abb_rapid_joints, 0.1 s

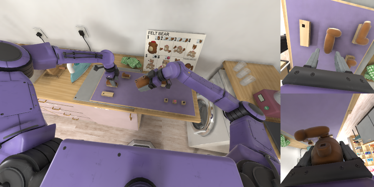R joints 64 38 111 104 81 66 127, 480 33 147, 0 77 -64, -100 0 0, 79. L joints 120 35 39 92 -44 -69 -36, 544 235 67, 0 -1 -100, 100 -6 0, 50. Torso joints 788. Base. Head 6 58. Camera 118 7 617, 53 5 -85, 10 -99 0
T_ROB_R: MoveAbsJ [64.5,38.0,111.3,104.2,80.7,65.8,126.6], vmax, fine, tool0;
T_ROB_R: g_MoveTo 79.0;
T_ROB_L: MoveAbsJ [119.9,35.2,38.7,92.0,-43.5,-69.4,-36.4], vmax, fine, tool0;
T_ROB_L: g_MoveTo 50.0;
Set_torso [788.1];
Set_base [0.0,0.0,0.0];
Set_head [5.8,58.1];

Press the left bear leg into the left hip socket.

T_ROB_R: MoveAbsJ [64.5,38.1,111.4,104.4,80.7,65.8,126.7], vmax, fine, tool0;
T_ROB_R: g_MoveTo 69.0;
T_ROB_L: MoveAbsJ [116.6,35.1,38.9,91.3,-46.5,-66.7,-36.5], vmax, fine, tool0;
Set_head [5.7,58.0];
